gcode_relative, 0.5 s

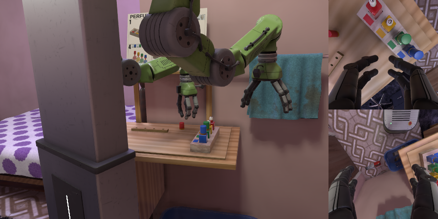R 459 -235 238, 2 0 -100, -1 100 0, 126, tips 18 -74 147, 18 74 147, -18 74 147, -18 -74 147. L 491 124 145, 0 -1 -100, -41 -91 0, 23, tips 19 19 147, 18 -19 147, -18 -20 147, -18 19 147. Base. Camera -461 -593 472, 72 65 -24, 66 -75 -4

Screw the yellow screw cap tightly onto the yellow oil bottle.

T1 G91 G1 X-0.1 Y0.4 Z0.1
T2 G91 G1 X-41.8 Y93.7 Z-11.7 A0.0 B0.1 C46.7 S34.4
T2 M100 (thumb) 0.0 6.0 0.0
T2 M100 (index) 0.0 -5.8 -0.2
T2 M100 (middle) 0.0 -5.3 0.1
T2 M100 (ring) 0.0 6.0 0.5
